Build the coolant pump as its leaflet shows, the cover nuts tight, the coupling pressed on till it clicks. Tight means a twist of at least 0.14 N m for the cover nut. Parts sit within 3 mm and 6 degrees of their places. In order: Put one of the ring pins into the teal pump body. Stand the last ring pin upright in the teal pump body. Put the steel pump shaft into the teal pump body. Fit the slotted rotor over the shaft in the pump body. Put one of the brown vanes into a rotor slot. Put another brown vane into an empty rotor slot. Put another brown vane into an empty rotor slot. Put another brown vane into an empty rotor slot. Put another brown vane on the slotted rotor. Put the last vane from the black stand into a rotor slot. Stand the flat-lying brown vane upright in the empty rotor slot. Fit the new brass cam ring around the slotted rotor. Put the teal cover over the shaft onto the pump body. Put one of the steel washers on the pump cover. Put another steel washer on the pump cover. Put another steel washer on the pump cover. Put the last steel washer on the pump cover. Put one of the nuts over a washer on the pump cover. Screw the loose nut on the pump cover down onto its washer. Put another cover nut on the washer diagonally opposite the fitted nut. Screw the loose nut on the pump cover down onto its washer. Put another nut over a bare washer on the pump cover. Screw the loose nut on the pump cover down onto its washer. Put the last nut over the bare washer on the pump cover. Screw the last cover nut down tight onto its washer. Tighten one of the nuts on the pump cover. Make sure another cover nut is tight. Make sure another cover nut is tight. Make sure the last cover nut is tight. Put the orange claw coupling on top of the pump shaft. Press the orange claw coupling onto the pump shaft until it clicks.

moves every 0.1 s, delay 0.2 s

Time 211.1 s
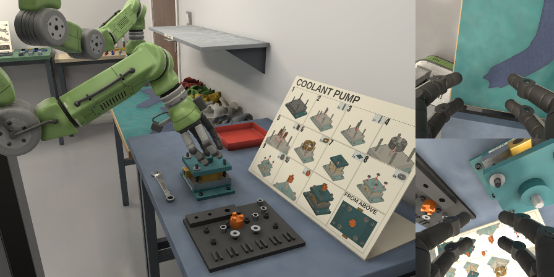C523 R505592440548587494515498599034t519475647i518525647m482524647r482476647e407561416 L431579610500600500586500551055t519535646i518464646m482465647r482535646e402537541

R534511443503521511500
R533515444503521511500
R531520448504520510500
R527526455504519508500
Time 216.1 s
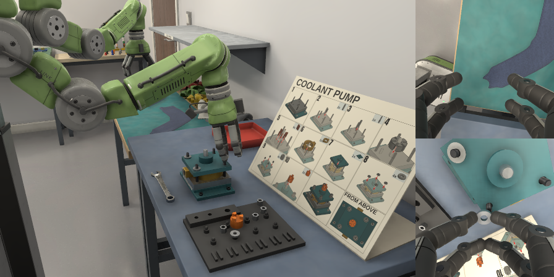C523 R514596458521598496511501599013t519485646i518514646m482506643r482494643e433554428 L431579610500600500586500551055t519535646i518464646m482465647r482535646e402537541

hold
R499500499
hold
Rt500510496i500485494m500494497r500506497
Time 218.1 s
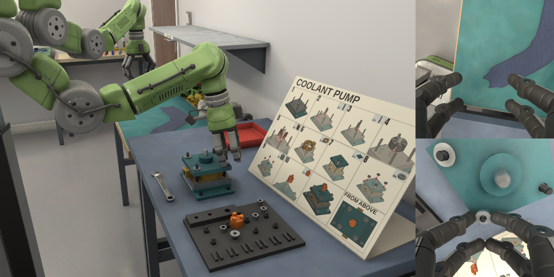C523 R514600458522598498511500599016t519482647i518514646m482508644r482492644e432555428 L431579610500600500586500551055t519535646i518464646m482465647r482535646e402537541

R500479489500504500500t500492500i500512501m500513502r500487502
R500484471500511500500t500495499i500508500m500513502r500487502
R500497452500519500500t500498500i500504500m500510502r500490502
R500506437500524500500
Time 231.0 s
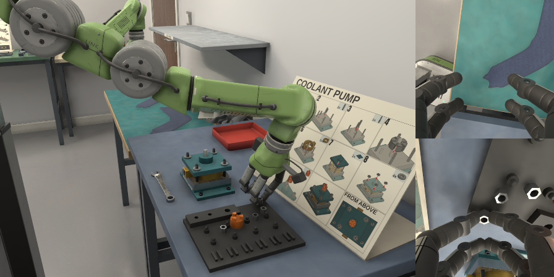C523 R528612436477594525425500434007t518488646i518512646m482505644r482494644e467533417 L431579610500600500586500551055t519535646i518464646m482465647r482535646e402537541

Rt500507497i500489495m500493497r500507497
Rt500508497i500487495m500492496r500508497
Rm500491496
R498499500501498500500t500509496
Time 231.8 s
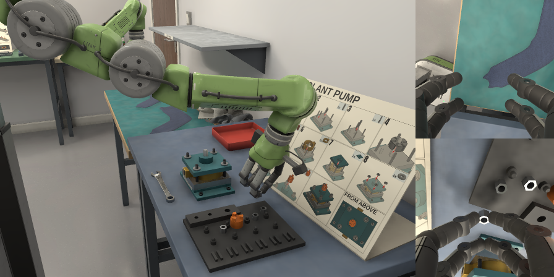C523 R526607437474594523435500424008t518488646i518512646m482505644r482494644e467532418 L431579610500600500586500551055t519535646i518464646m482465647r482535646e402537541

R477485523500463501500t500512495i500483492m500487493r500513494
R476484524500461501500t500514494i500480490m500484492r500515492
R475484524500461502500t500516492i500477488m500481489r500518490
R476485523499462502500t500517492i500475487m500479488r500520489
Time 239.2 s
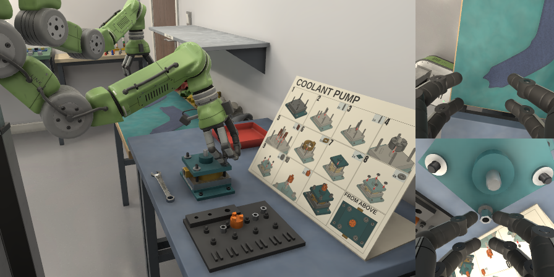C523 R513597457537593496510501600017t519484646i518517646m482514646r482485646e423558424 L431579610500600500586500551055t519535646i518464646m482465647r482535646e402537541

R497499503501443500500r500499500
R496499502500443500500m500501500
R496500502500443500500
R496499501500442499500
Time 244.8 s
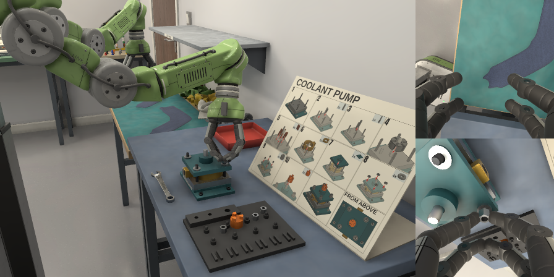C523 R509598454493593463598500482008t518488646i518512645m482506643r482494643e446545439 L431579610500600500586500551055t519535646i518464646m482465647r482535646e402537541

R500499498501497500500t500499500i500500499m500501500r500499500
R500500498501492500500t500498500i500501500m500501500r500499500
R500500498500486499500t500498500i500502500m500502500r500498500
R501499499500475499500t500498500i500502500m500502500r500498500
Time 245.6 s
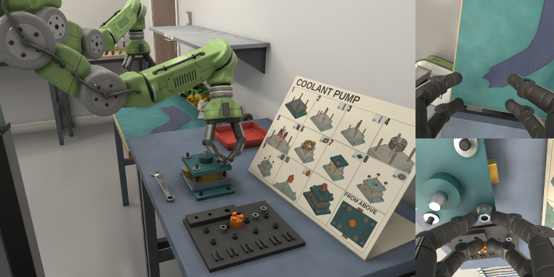C523 R511598454512593465594500534017t518483647i518516646m482510644r482490644e438550436 L431579610500600500586500551055t519535646i518464646m482465647r482535646e402537541

R503500502500442499500i500501501m500505502r500495502
R502499503500442499500i500501501r500496501
R501499503500442500500m500502501
R500500503501442500500r500498501
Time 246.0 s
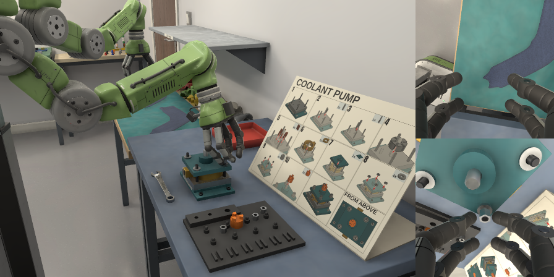C523 R513598456534593485538500592018t518483647i518517647m482516646r482484646e426556428 L431579610500600500586500551055t519535646i518464646m482465647r482535646e402537541

R499500504501442500500
R498500504500442499500m500501500
R497499503500442499500
R496499502501442500500
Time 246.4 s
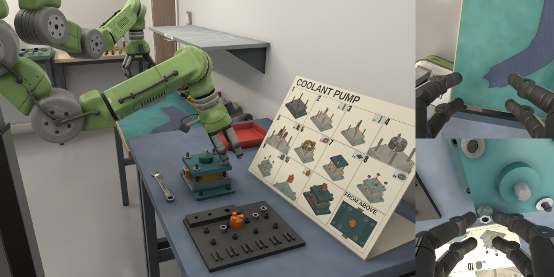C523 R513598459534593516457500590019t518483647i518517647m482517647r482482647e422558422 L431579610500600500586500551055t519535646i518464646m482465647r482535646e402537541

R496499502501441500500
R495500501500441500500
R495499500500441500500
R494499499500442500500
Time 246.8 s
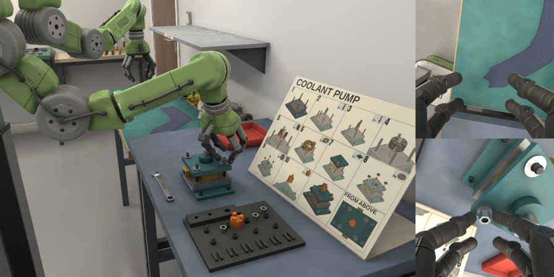C523 R511598461511593536404500529019t518483647i518517647m482518646r482482647e430555421 L431579610500600500586500551055t519535646i518464646m482465647r482535646e402537541

R494499498500442500500
R495499497500442500500
R495498497500441500500
R495499496500441499500
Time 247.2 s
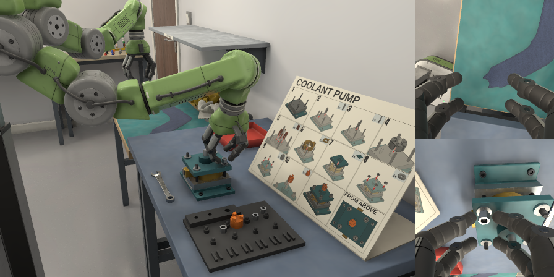C523 R508598461480593532414500448019t518483647i518517647m482518646r482482647e445546424 L431579610500600500586500551055t519535646i518464646m482465647r482535646e402537541

R496499495501441499500
R497499494500441500500
R498498494500441500500
R499499494500441500500
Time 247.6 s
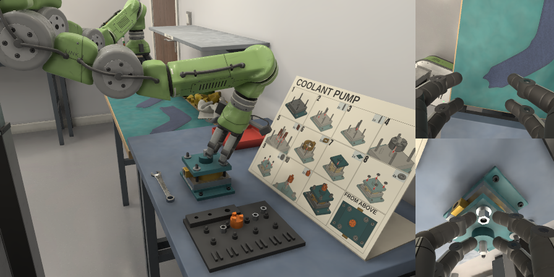C523 R506598458463593507481500402019t518483647i518517647m482518646r482482647e456534431 L431579610500600500586500551055t519535646i518464646m482465647r482535646e402537541

R500499494500445500500
R500499496500465500500
hold
R499500498500498499500
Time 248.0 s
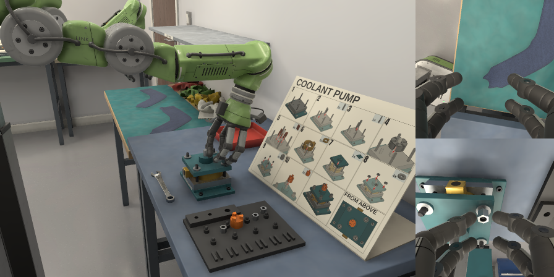C523 R507597456467593481550500414019t518483647i518517647m482518646r482482647e457526438 L431579610500600500586500551055t519535646i518464646m482465647r482535646e402537541

hold
hold
R499499499500501500500t500503500i500497500m500498500r500503500
R499499500500503500500t500505500i500495500m500495500r500505500
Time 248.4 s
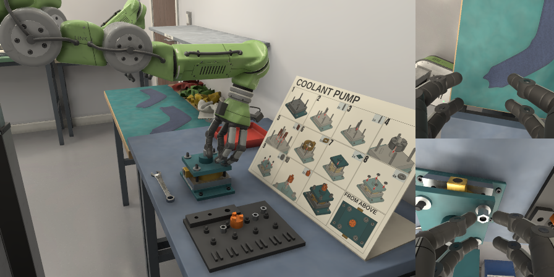C523 R507598456468593480552500415019t518483647i518517647m482518646r482482647e457526438 L431579610500600500586500551055t519535646i518464646m482465647r482535646e402537541

R498499500500509500500t500505500i500495500r500505500
R498499500500515500500t500501500i500496500m500495500r500505500
R498500500500525500500t500504498i500494498m500495498r500506498
R499500501501535500500t500509496i500488494m500489495r500511495
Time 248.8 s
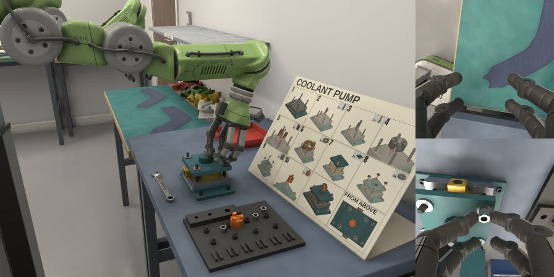C523 R506597456466593484542500409011t518486647i518513647m482513647r482487647e457527437 L431579610500600500586500551055t519535646i518464646m482465647r482535646e402537541

R499500502501546500500t500512494i500485492m500487493r500513493
R500499503500554500500t500511495i500486493m500490495r500510495
R501499503500558500500t501512495i500486494m500492496r500508496
R502499503500558500500t501514494i500483492m500489495r500511495
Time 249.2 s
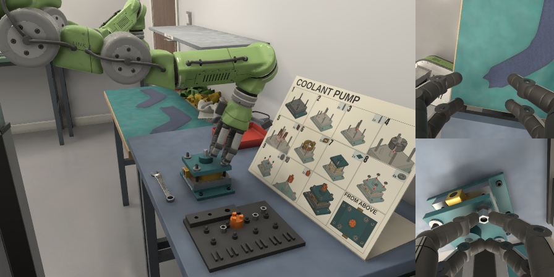C523 R506598459463593507481500402008t518487646i518511645m482506643r482494643e456533431 L431579610500600500586500551055t519535646i518464646m482465647r482535646e402537541

R502499502500558500500i500481491m500488494r500512494
R503499501500558499500t500515493i500480491m500487494r500513494
R504499500500558499500m500488494
R504499500500558500500
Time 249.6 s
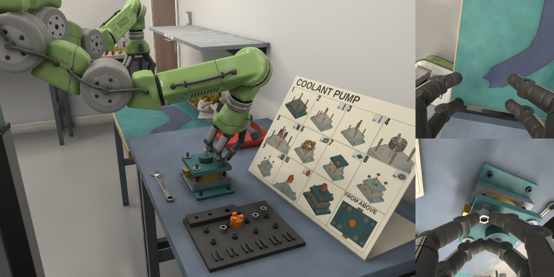C523 R508598461480593531415500448008t518488646i518511646m482506643r482495643e445546424 L431579610500600500586500551055t519535646i518464646m482465647r482535646e402537541

R504499498501559500500t500513494i500482492m500489495r500511495
R504499497500559499500
R504499496500558499500t500512495i500483493m500491496r500510496
R504500496500558499500i500483493r500509496
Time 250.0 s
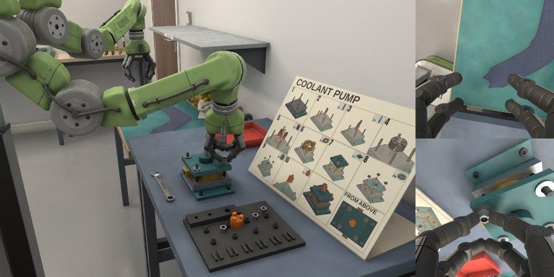C523 R511598461510593536404500528008t518488646i518512646m482506643r482495643e431555421 L431579610500600500586500551055t519535646i518464646m482465647r482535646e402537541

R503500495500559500500i500484493
R502500494500559500500t501510496i500484493m500492497r500508496
R501500494500558500500i500485493m500493497r500507496
R501499494500558499500t501509496i500486494m500494497r500506497
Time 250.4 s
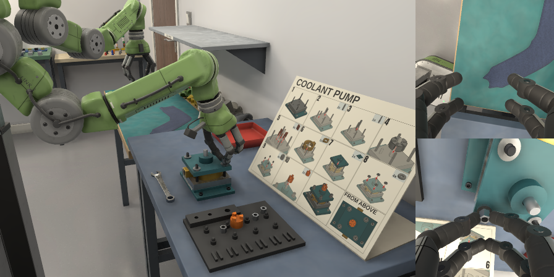C523 R513598459533593516457500590008t518489646i518512646m482506643r482495644e422558422 L431579610500600500586500551055t519535646i518464646m482465647r482535646e402537541

R499500493500558500500t500508497i500487495m500495498r500505498
R498500494500558500500t500507497i500487495r500504498
R497500494500558500500i500487495m500496498
R497499495500558500500i500488495r500504498
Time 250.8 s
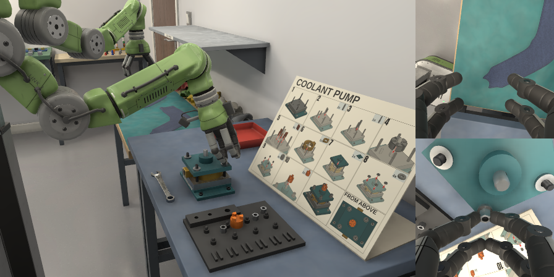C523 R513598456534593486538500593008t518489646i518513646m482506644r482494644e426557428 L431579610500600500586500551055t519535646i518464646m482465647r482535646e402537541

R496500495500558500500t500506497
R495500496500558500500
R495499497500558501500t500508497i500487495m500495498r500505498
R495499498500554501500t500509496i500485494m500493497r500507497
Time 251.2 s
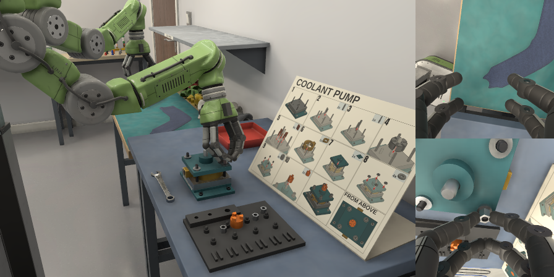C523 R511598455513593465594499534008t518488646i518512646m482506643r482494644e438551436 L431579610500600500586500551055t519535646i518464646m482465647r482535646e402537541

R497499498500535500500t500511496i500484493m500492496r500509496
R498499498r500508496
R499499498500502500500i500486494m500492497
Rt500511496m500493497r500507497
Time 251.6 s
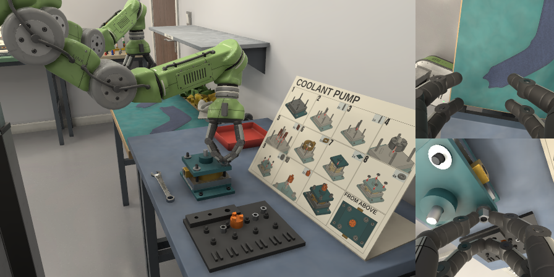C523 R509598454493593463598500482008t518487646i518511646m482506643r482494643e446546439 L431579610500600500586500551055t519535646i518464646m482465647r482535646e402537541

hold
Rt500507497i500490496m500495498r500504498
R499499498500498500500t500502499i500497499m500498499r500502499
R499499498500496500500t500499500i500501500m500501500r500499500
R500500498500492500500t500499500i500501500r500499500
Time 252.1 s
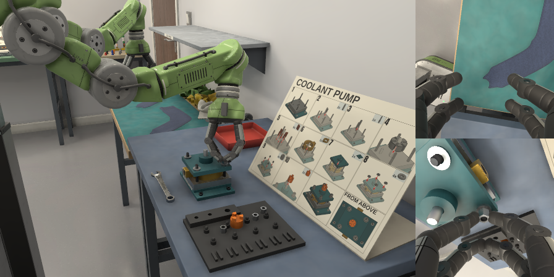C523 R509598454493593463598500482008t518487647i518512646m482506643r482494644e446546439 L431579610500600500586500551055t519535646i518464646m482465647r482535646e402537541

R500500498500486500500t500498500i500502500m500502500r500498500
R501500499500476500500t500498500i500502500m500502500r500498500
R502499500501465499500t500497500i500504500m500503500r500497500
R502499500501454500500i500503500
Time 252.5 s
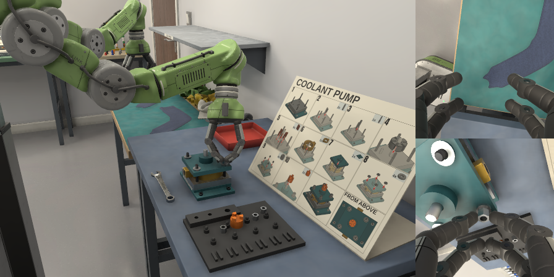C523 R510598454498593462600500497013t519485647i518514646m482508644r482492644e443547438 L431579610500600500586500551055t519535646i518464646m482465647r482535646e402537541

R503499501500447500500m500504501r500496501
R503500502500443499500m500505502r500494502
R503500502500442499500i500501500m500506502r500494502
R502500502500443500500m500505502r500495502
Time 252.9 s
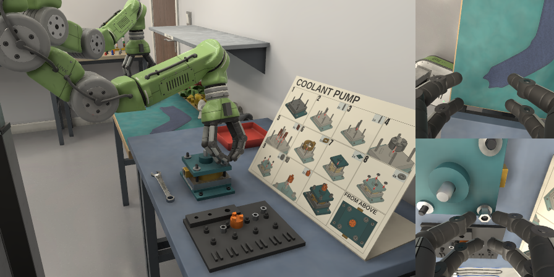C523 R512598455522593470580500560018t519482647i518517646m482511644r482489644e432554432 L431579610500600500586500551055t519535646i518464646m482465647r482535646e402537541

R501499503500443500500
R500500504500443500500
R499500504501442499500r500499500
R498499504501442499500
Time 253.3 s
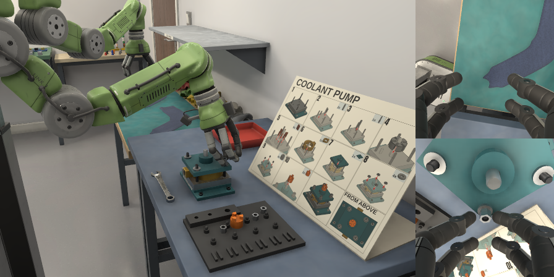C523 R513598457537593496510500600019t519482647i518517646m482517646r482483646e423558424 L431579610500600500586500551055t519535646i518464646m482465647r482535646e402537541

R497499503501442500500
R496500502500442500500
R496499502500442500500
R495499501500442500500
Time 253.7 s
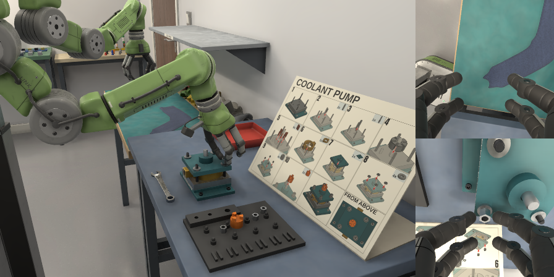C523 R512598460527593525433500574019t519482647i518518646m482517646r482483646e425557421 L431579610500600500586500551055t519535646i518464646m482465647r482535646e402537541

R494499500500441500500
R494499499501442500500
R494499499501442500500
R495499497500442500500
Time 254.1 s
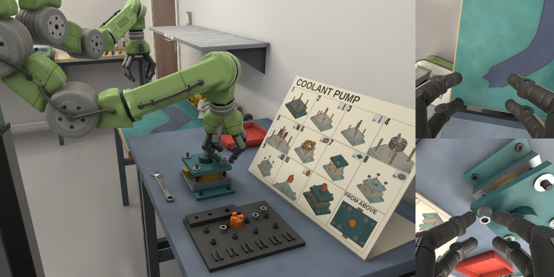C523 R510598461500593537400500500019t519482647i518518646m482517646r482483646e437552422 L431579610500600500586500551055t519535646i518464646m482465647r482535646e402537541

R495499496500442499500
R496499496500442499500
R496499495500442500500
R497499494500442500500
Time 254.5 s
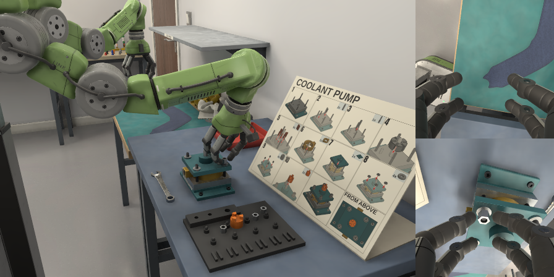C523 R507598460473593526432500427019t519482647i518518646m482517646r482483646e451541427 L431579610500600500586500551055t519535646i518464646m482465647r482535646e402537541

R498499494500442500500
R499499494500441499500
R500499495500446499500
R499499496500465500500
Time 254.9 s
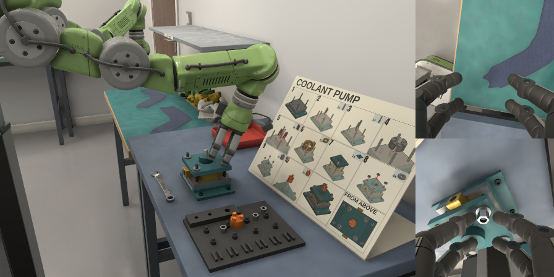C523 R506598457462593497509500400019t519482647i518518646m482517646r482483646e457530435 L431579610500600500586500551055t519535646i518464646m482465647r482535646e402537541

R499499497500486500500
hold
hold
R499499499500501500500t500504500i500498500m500498500r500502500
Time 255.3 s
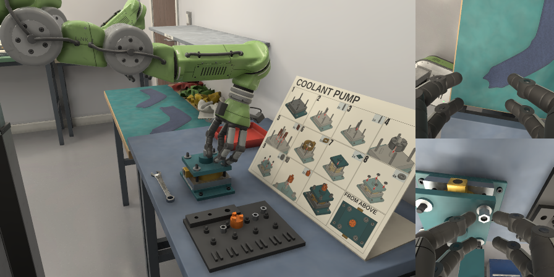C523 R506598456467593482549500413019t519482647i518518646m482517646r482483646e457527437 L431579610500600500586500551055t519535646i518464646m482465647r482535646e402537541

R499499500500503500500t500506500i500495500m500495500r500505500e503495500 Le501501501
R499499500500509500500
R499499500500515500500t500501499i500495500m500496500r500504500
R498500500500525500500t500505498i500495498m500495498r500505498
